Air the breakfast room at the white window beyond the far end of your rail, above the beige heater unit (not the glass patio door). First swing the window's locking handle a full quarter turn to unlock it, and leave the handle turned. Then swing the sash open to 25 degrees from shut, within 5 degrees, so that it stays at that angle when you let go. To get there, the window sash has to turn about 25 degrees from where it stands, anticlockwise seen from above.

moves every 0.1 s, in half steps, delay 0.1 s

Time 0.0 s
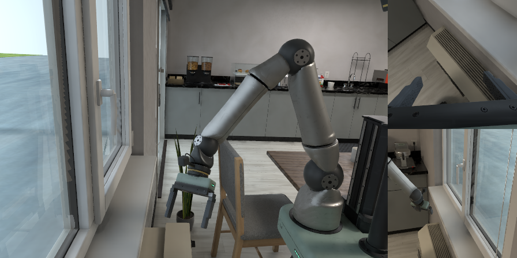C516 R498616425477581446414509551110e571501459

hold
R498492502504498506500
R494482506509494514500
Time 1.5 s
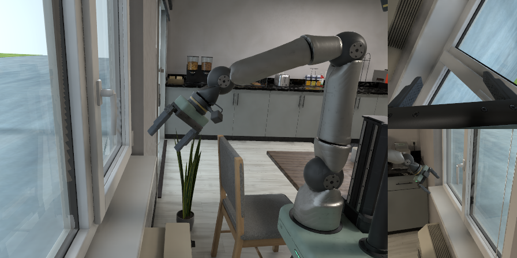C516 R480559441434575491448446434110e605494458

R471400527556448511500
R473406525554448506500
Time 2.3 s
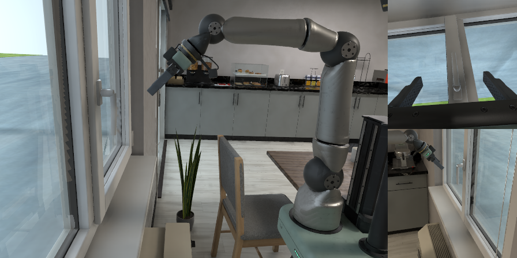C516 R471527450431572496506500400110e601494458

R500500500500500500500
hold
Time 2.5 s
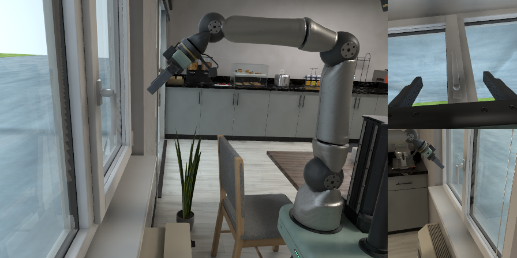C516 R471526450431572496506500400110e601494458

R500500500
R490508498
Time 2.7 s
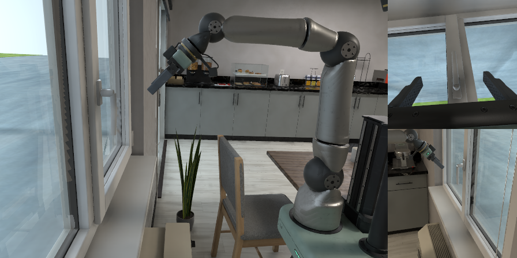C516 R471526450431572496506500400110e601494458

R478522497
R464538496
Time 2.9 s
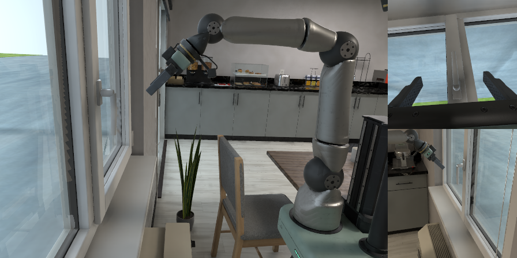C516 R469528450431572496506500400110e600494458

R450550494
R444556493
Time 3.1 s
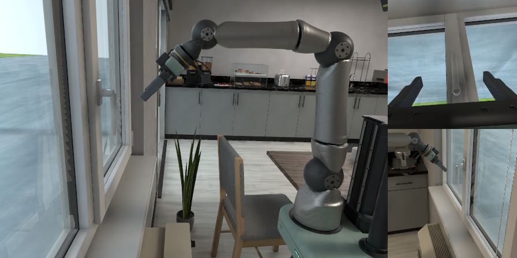C516 R465533449431572496506500400110e597495458

R442558493
R442558493
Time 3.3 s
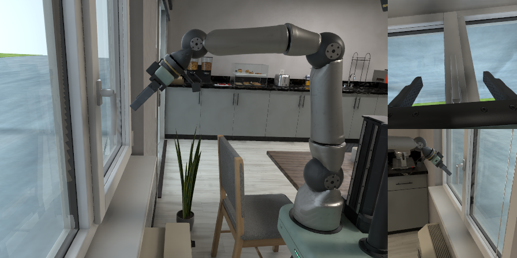C516 R458539448431572496506500400110e591495457

R442558493
R448552494
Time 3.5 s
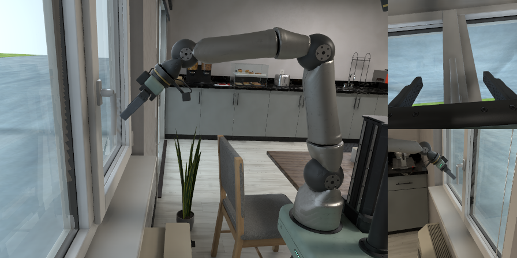C516 R452546448431572496506500400110e584497456

R456544496500500500460
R466534496500500500460
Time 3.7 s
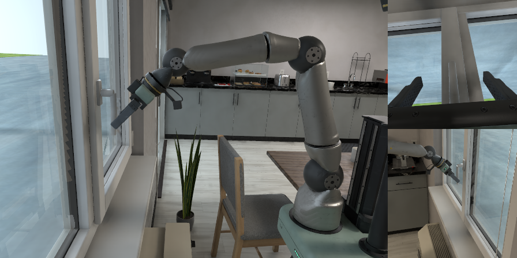C516 R446551447431573496506500400110e577498456

R478522497500500502460
R490510498500500502487
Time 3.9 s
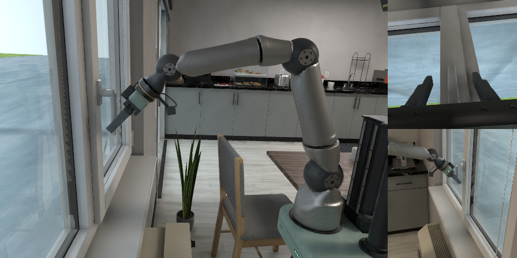C516 R442555447431573496506500400070e573500455

hold
hold
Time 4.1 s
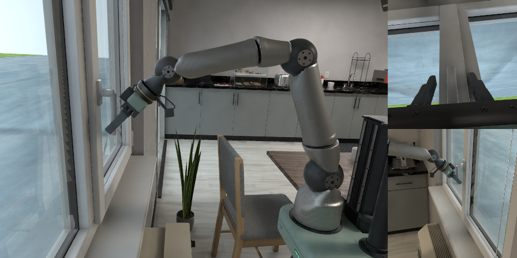C516 R442556446431572496506500400058e572500455

R500500500500500500460
R500500500500500500460
